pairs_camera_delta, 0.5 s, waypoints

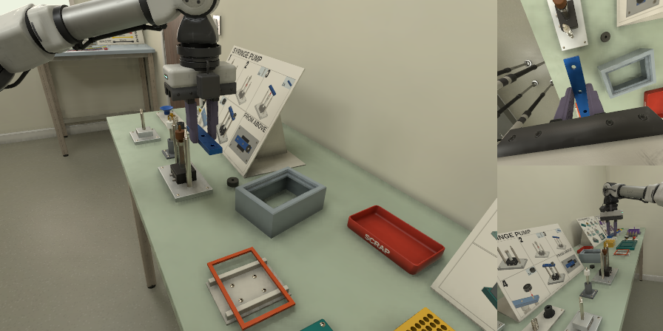R -83 -58 549, -3 88 48, 88 -21 43, 23. Base. Camera 397, 3 -88 -48

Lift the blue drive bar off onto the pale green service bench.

position x=+11 y=+122 z=+35 rotation rx=-0.1 ry=-0.1 rz=+0.0 grip=-23 | base forward=+0 left=+0 turn_left=+0.0
